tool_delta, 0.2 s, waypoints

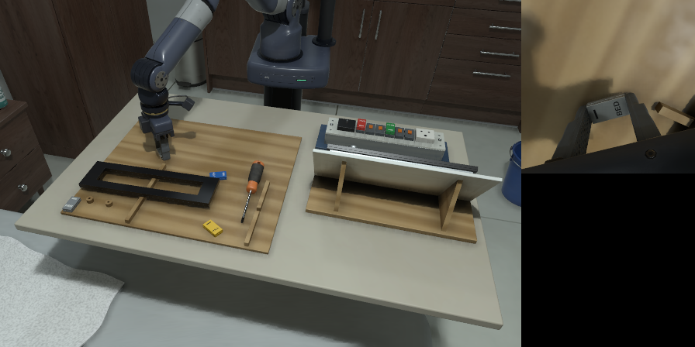R -263 693 918, -1 100 0, 48 0 -88, 42. Base. Camera 715, 0 64 76, 100 0 0

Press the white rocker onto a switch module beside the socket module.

R500501467500500504490 B500500500
